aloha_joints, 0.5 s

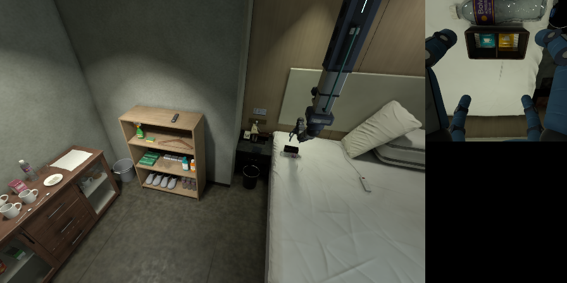R joints 0 39 70 0 -109 -42, 506 4 207, 0 0 -100, 74 67 0, 133, tips 0 -74 146, 74 0 147, 0 74 146, -74 0 147. Torso joints 377. Base. Camera -1511 464 1529, 78 21 -60, 26 -97 0
[-0.008, 0.685, 1.214, 0.000, -1.896, -0.730, 0.88, 0.000, -0.074, 0.146, 0.074, 0.000, 0.147, 0.000, 0.074, 0.146, -0.074, 0.000, 0.147, 0.377, 0.000, 0.000, 0.000]

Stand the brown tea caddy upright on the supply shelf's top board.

[-0.008, 0.691, 1.234, 0.000, -1.921, -0.730, 0.89, 0.000, -0.075, 0.146, 0.075, 0.000, 0.146, 0.000, 0.075, 0.146, -0.075, 0.000, 0.146, 0.327, 0.000, 0.000, 0.000]
